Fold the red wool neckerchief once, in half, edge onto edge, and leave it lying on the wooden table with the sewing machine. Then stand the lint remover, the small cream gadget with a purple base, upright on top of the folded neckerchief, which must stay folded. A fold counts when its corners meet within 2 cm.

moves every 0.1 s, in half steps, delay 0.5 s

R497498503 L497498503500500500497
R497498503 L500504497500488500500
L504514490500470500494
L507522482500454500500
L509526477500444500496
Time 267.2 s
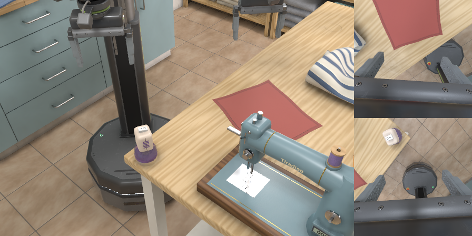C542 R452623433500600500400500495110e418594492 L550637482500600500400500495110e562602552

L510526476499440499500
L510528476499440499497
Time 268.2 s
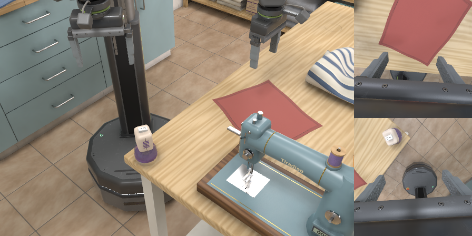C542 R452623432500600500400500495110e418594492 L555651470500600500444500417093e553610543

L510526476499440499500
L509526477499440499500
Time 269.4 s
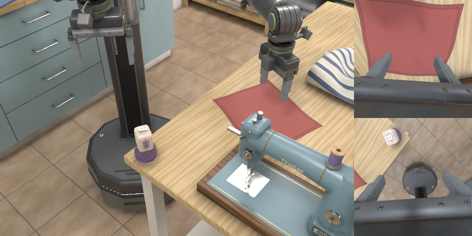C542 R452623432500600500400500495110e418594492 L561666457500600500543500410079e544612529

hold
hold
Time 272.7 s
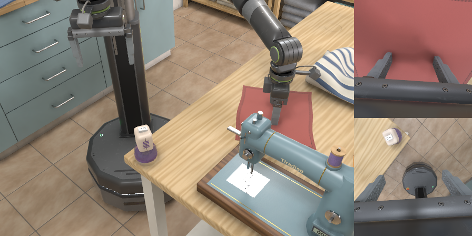C542 R452623433500600500400500495110e418594492 L566689458500600500461500408079e539613523

L497504506500594500500
L497504506500594500500
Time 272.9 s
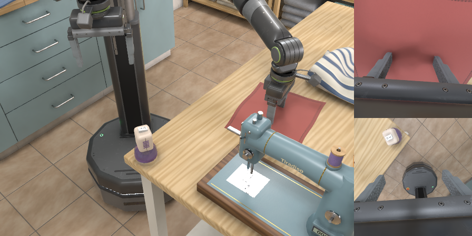C542 R452623433500600500400500495110e418594492 L566689457500600500432500427079e539613523

L497504506500590500500
L497504506500584500500
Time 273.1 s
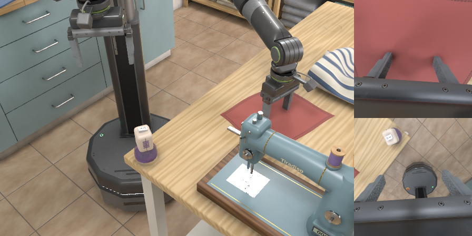C542 R452623433500600500400500495110e418594492 L566689457500600500410500456079e539613523

L497504506500568500500
L497504506501550499492
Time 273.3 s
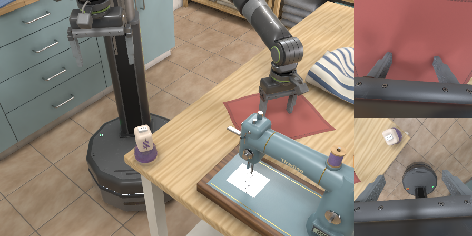C542 R452623433500600500400500495110e418594492 L566689457500600500401500490079e539613523

L497502506501528499500
hold
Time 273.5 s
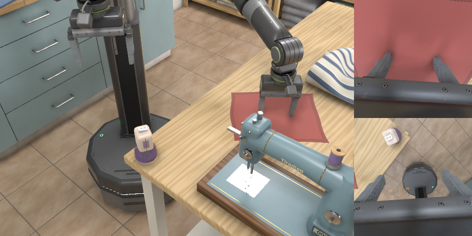C542 R452623433500600500400500495110e418594492 L566689457500600499401500516079e539613523

hold
hold
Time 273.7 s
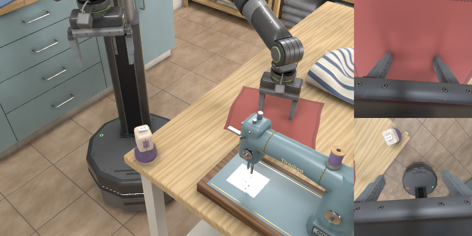C542 R452623433500600500400500495110e418594492 L566689457500600499415500552079e539613523

hold
L499502504500500500493
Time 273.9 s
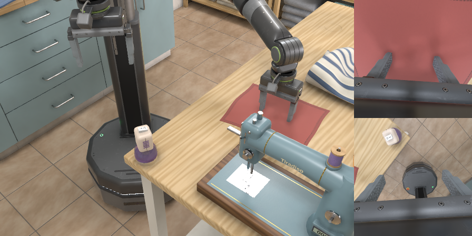C542 R452623433500600500400500495110e418594492 L566689457500600500424500565079e539613523

hold
hold
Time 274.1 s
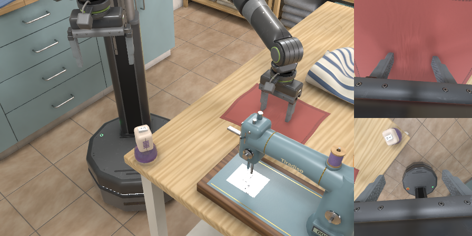C542 R452623432500600500400500495110e418594492 L566689457500600500425500566071e539614523

hold
L499502504500500500492
hold
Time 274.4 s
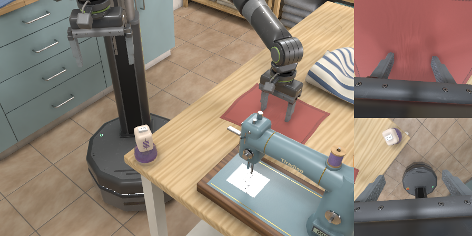C542 R452623433500600500400500495110e418594492 L566689457500600500425500566065e539613523

L497504506
hold
L497504506500500500492
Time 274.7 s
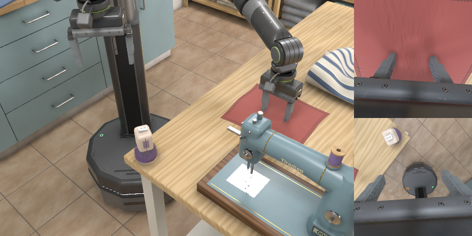C542 R452623433500600500400500495110e418594492 L566689457500600500425500566064e539613523

hold
hold
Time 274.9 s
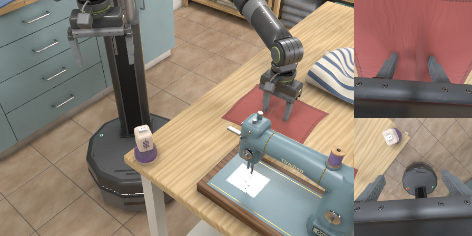C542 R452623433500600500400500495110e418594492 L566689457500600500425500566056e539613523

hold
L499504504500500500492
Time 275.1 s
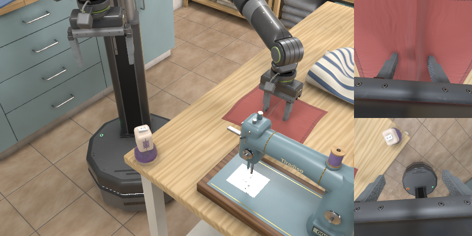C542 R452623433500600500400500495110e418594492 L566689457500600500425500566056e539613523

hold
hold
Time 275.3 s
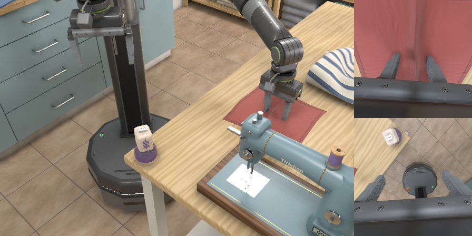C542 R452623433500600500400500495110e418594492 L566689457500600500425500566049e539613523

hold
L497502506500500500490
L497498506
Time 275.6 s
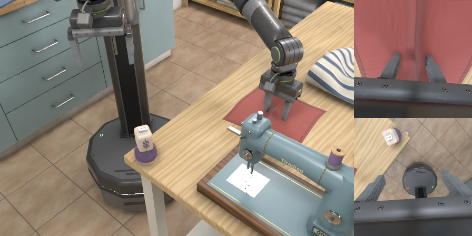C542 R452623433500600500400500495110e418594492 L566689457500600500425500566042e539613523

L497492506500498500490
L499492504500498500490
L499494504500500500479
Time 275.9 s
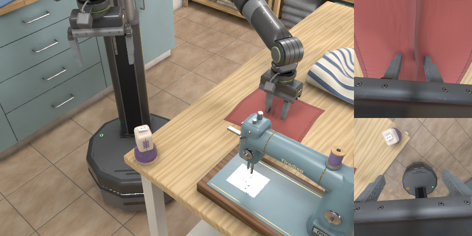C542 R452623433500600500400500495110e418594492 L566689457500600500425500566041e539613523

hold
hold
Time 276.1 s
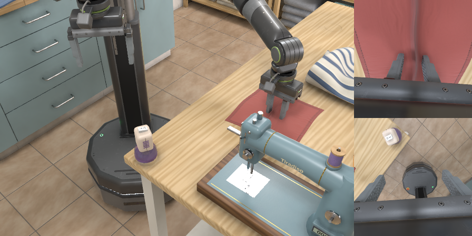C542 R452623432500600500400500495110e418594492 L566689457500600500425500566031e539614523

L497496503
L497494503
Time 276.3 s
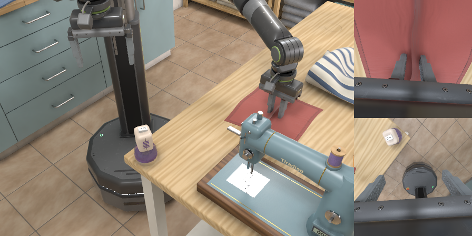C542 R453623432500600500400500495110e418594492 L566689458500600500425500566021e539614524

L497482503
L497470503
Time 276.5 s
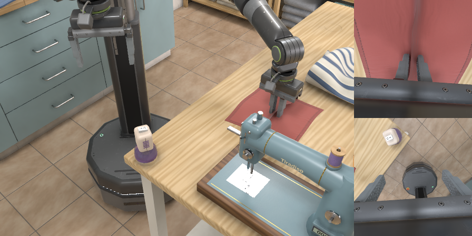C542 R452623432500600500400500495110e418594492 L566689458499600500425500566002e539614524

L497458503
L499452504
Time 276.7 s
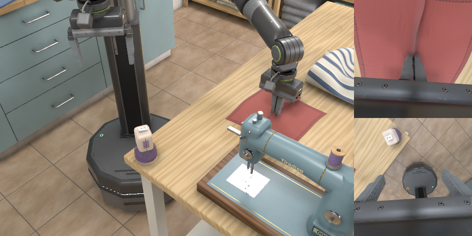C542 R452623432500600500400500495110e418594492 L566688458499600500425500566002e539614524

L499458504
L497472503
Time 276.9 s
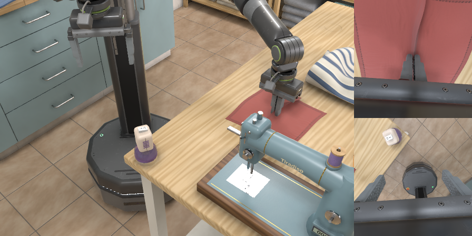C542 R452623432500600500400500495110e418594492 L566688458499600500425500566002e540614525

L496486501
hold
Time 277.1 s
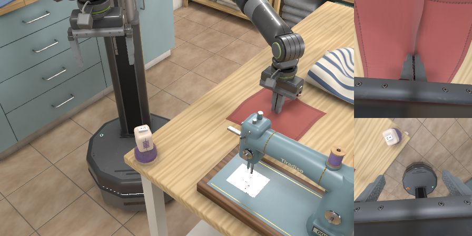C542 R452623432500600500400500495110e418594492 L566684458500600500425500566002e541614526

hold
hold
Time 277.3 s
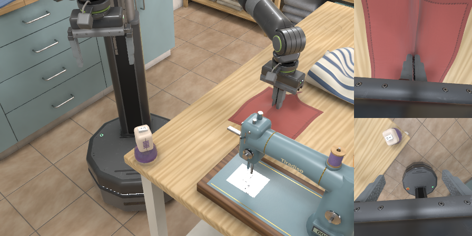C542 R452623433500600500400500495110e418594492 L566679458500600500425500566002e543613528

hold
hold
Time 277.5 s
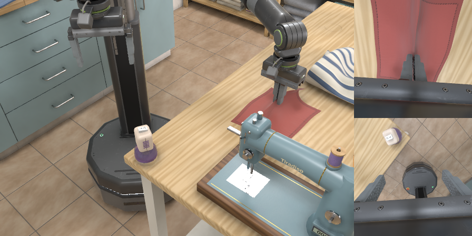C542 R452623433500600500400500495110e418594492 L566677458500600500425500566002e543613528

L497464506
L493430507499500499500
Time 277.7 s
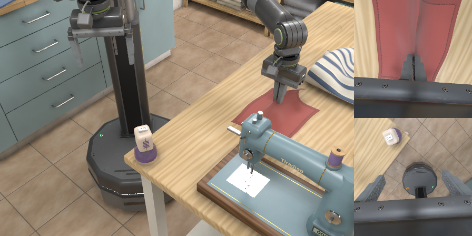C542 R452623432500600500400500495110e418594492 L566677458499600500425500566002e543613528

L479426521493500490500
L455444539486500483500
L428482563480500477500
L406520582476500473500
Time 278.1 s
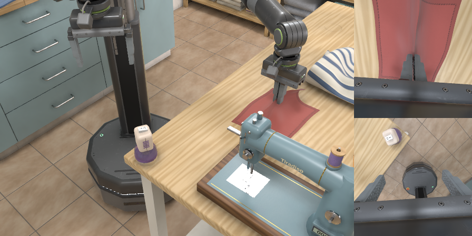C542 R452623432500600500400500495110e418594492 L566676458499600500425499566002e544612529

L399558589472500469500
L402588583468500465500
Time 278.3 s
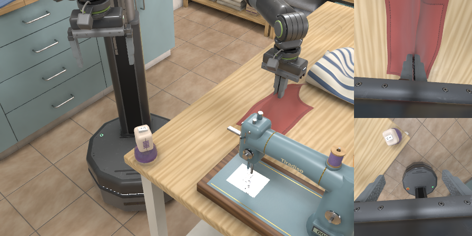C542 R452623432500600500400500495110e418594492 L565667459501600498425502566002e547612533

L425592563472500469500
L453578541479500476524
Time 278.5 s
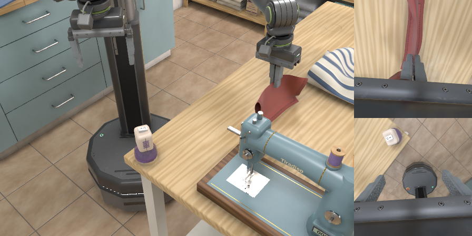C542 R453623432500600500400500495110e418594492 L561663462507600494425509566002e547614538

L477550520489500486500
L494520506
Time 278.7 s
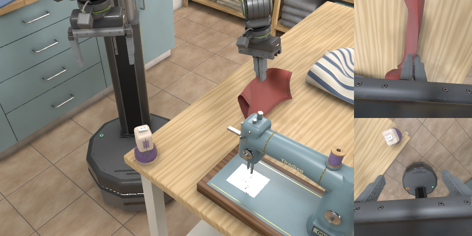C542 R452623433500600500400500495110e418594492 L549666473520596482428527564002e535627560

hold
hold
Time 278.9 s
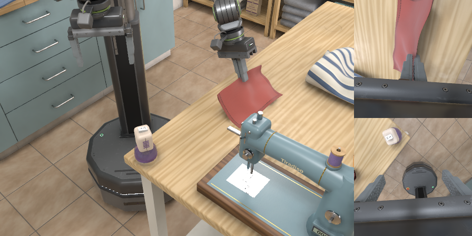C542 R452623433500600500400500495110e418594492 L539677482532590471432543559002e516635573

hold
L496496504500500500504
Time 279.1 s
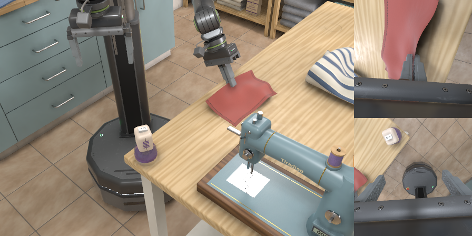C542 R452623433500600500400500495110e418594492 L535685486539585465436552556002e508636578

L490490516503500503500
L486480528506500506506
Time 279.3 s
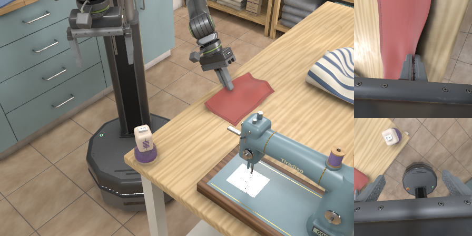C542 R452623432500600500400500495110e418593492 L535686485540585465436553556017e507636578

L503476540508500509500
L528478551511500514506
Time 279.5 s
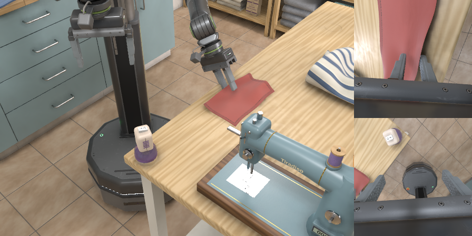C542 R453623432500600500400500495110e418594492 L535686485540585465436553556026e507637578

L552482555514500517500
L566486555515500516500
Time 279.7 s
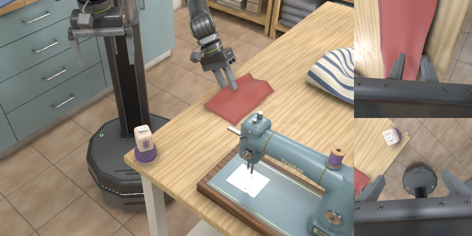C542 R452623433500600500400500495110e418594492 L535686486539585465436553556030e507636579

L555488544513500513500
L535490530507500510500
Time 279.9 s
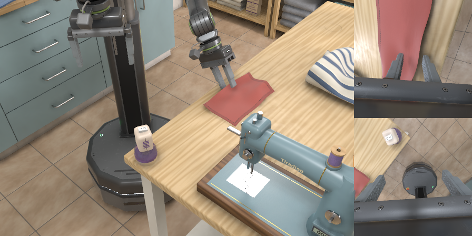C542 R452623432500600500400500495110e418594492 L533683489537587467435549557036e510635582

L514492514503500506500
L503496506501500501503
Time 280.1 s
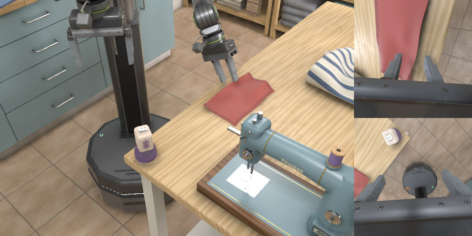C542 R452623433500600500400500495110e418594492 L538681495532590472432543560042e522631585

hold
hold
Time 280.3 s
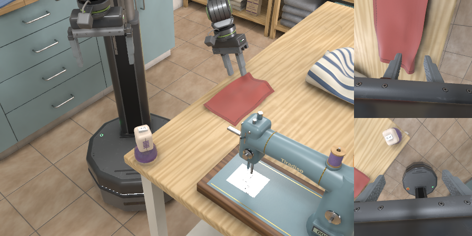C542 R453623433500600500400500495110e418594492 L546680501527594477430535562042e533625588

hold
hold
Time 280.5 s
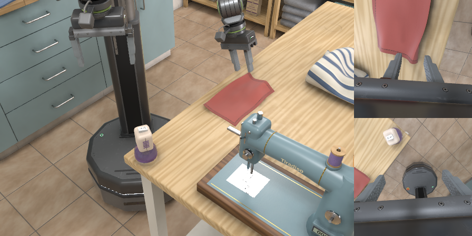C542 R453623433500600500400500495110e418594492 L549679503524595479429532563042e536623588

hold
hold
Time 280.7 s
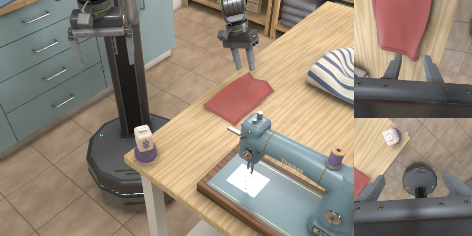C542 R452623432500600500400500495110e417594492 L549679504523595479429531563042e538622588

hold
hold
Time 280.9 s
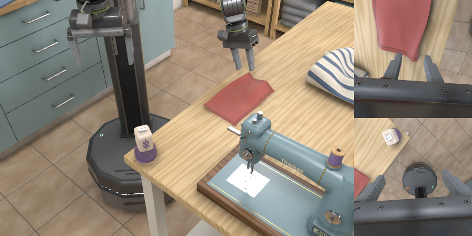C542 R452623432500600500400500495110e418594492 L549679504523595479429531563045e538622588

hold
L499500501
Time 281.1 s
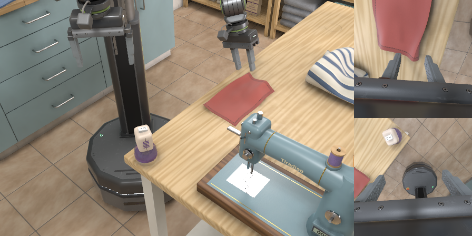C542 R452623433500600500400500495110e418594492 L549679504523595479429531563045e538622588

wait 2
L497514503507500507500
L497532503513500513500
L499534501510500510500
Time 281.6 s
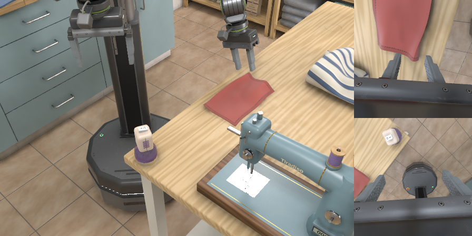C542 R452623433500600500400500495110e418594492 L549679504523595479429531563045e538622588

L497526500504500507460
L497512500501500501460
